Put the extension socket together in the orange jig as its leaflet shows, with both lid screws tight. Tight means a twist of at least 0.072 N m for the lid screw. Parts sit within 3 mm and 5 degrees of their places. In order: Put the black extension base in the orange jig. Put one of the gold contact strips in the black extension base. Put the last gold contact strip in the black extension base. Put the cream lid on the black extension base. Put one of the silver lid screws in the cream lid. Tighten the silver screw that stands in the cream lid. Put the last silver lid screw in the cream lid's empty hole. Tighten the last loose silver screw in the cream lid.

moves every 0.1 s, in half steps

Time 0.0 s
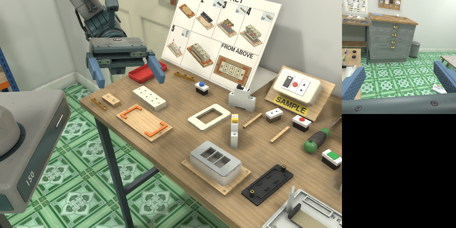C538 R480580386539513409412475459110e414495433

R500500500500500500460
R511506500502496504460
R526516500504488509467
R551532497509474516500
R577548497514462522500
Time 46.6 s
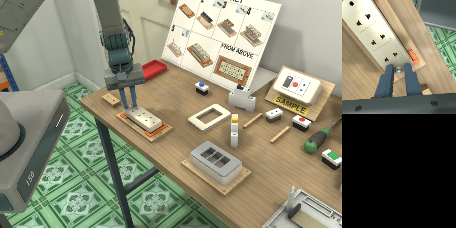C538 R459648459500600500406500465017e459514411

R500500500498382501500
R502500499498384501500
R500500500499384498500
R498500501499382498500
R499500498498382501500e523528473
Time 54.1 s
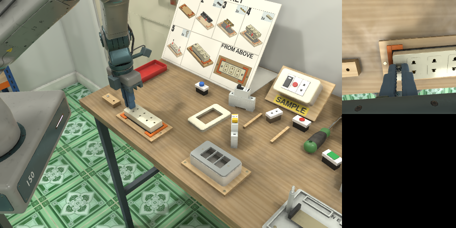C538 R459648459500600500569500428008e469525398

hold
R500500500500508500500
R500500500500550500500
R500500500500594500500e489484516
R500500500502614499500
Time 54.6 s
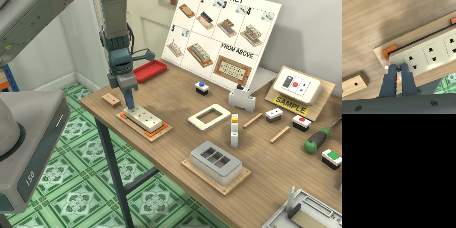C538 R459648459500600499528499404008e467523400

R500500500503618501500
R500500500503618501500
R500500500500618500500
R499500498500618500500
R499500498502618499500e477480527
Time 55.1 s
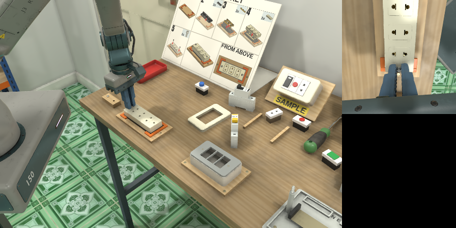C538 R459648459500600500426500433007e461516408

R500500500502618499500
R500500500501616502500
R500502500501616502500
R499500498503618501500
R499500498503618501500
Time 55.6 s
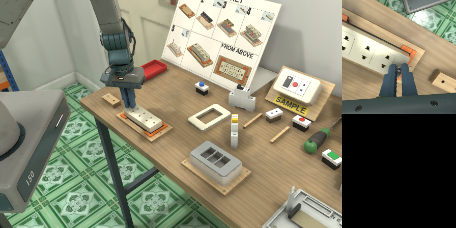C538 R459648459500600501407499537007e453511417

R497500499501618502500
R497500499501618502500
R498502501501616502500
R498502501501616502500
R498502501501618502500
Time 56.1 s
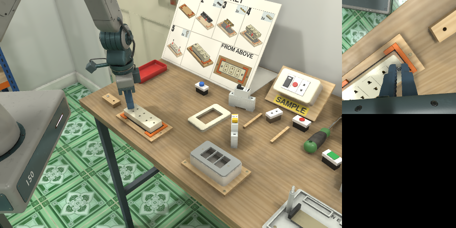C538 R459649459500600500493500600007e445508426

R498502501503618501500
R498502501503616501500
R498502501501616502500
R498502501501618502500e480500524
R498502501503618501500
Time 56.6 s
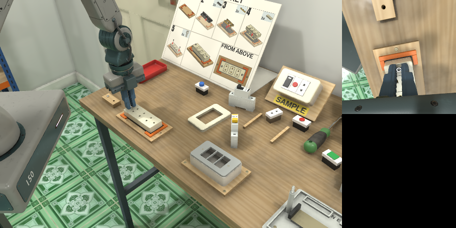C538 R459649459500600500587500550008e437507434

R498502501503616501500
R498502501501616502500
R498502501501616502500
R498504501501616502500
R498504501501610502500
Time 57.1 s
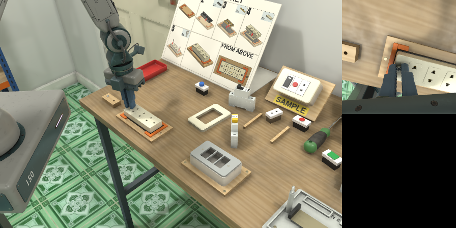C538 R459649459500600500584500445007e430507441

R498504501500568500500
R498504501500522500500
hold
hold
R500500500500500500500
hold
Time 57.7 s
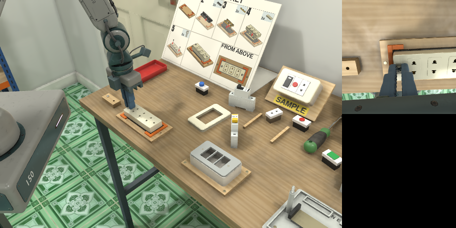C538 R459649459501600500570499429007e428508444

hold
hold
R500502500500448500514
R500502500500398500509
R498502501498382501500
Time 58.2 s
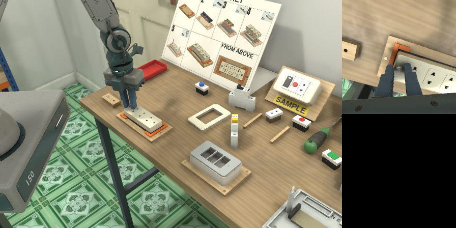C538 R459649459500600500595500470016e430507441

R500500500497382499500
R500500500499382498500
R500500500499382498500
R500498500500382500500
R500500500498384501500e531500467
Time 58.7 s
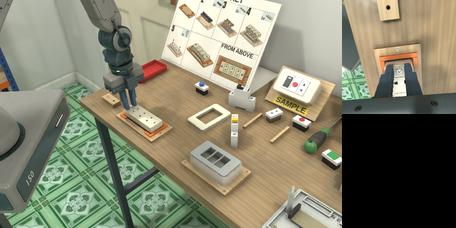C538 R459649459500600500568500573016e437507435

R502500499497384499500
R500500500499384498500
R498498501500384500500
R499500498498382501500
R501500497497382499500
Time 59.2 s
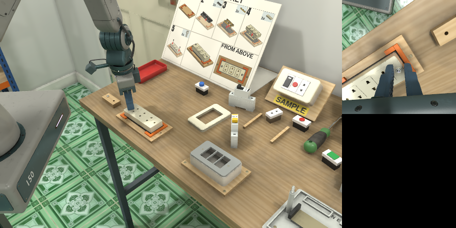C538 R459649459500600500464500593016e444508427

R500500500499384498500
R500500500497384499500e536512463
R500500500497384499500
R502500499500384500500
R499500498498382501500
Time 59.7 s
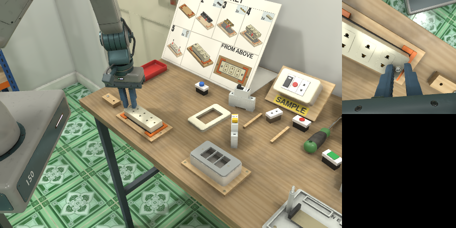C538 R459649459499600500400499509016e453511417

R499500498497382499500
R500500500497384499500
R500500500498384501500
R500500500500382500500
R500500500500382500500
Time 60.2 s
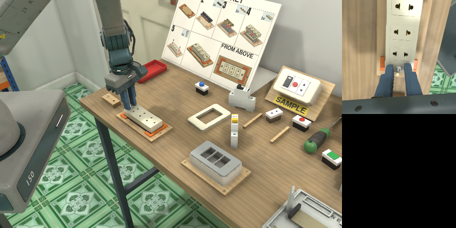C538 R459648459500600500448500414016e461516408

R499500498497382499500e528526468
R502500499497382499500
R500500500500384500500
R498500501500384500500
R500500500497390499484
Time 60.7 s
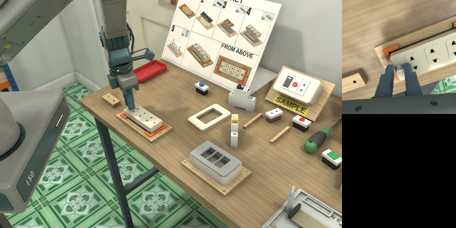C538 R459648459500600500553500415016e467523401

R500500500498432501500
R500500500500476500500
hold
R500500500500508500500
R500500500501550502500e497496503
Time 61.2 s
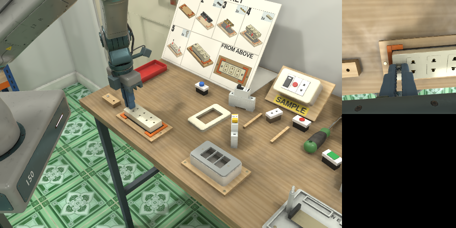C538 R459648459500600500564500423008e468524400

R500500500502594499500
R500500500502614499500
R500500500502618499500
R499500498503618501500e480482524
R499500498503618501500
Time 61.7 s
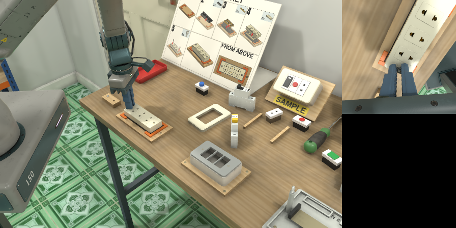C538 R459648459500600500463500407007e464519405

R500500500501618502500
R500502500501618502500
R500500500500618500500
R499500498502618499500
R497500499502618499500e470482532
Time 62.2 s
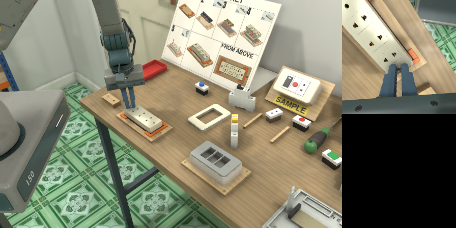C538 R459648459500600500400500493007e456512414

R497502499501618502500
R497502499501616502500
R497502499501616502500
R497500499501618502500
R497500499501618502500
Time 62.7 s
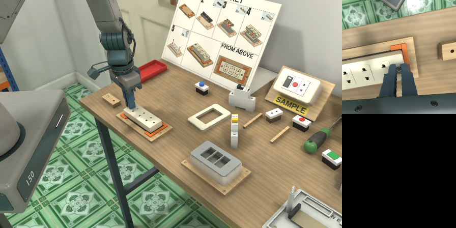C538 R459649459500600500450500587007e448509423

R497502499501618502500
R497502499503618501500
R498502501503616501500
R498502501501616502500
R498502501501618502500
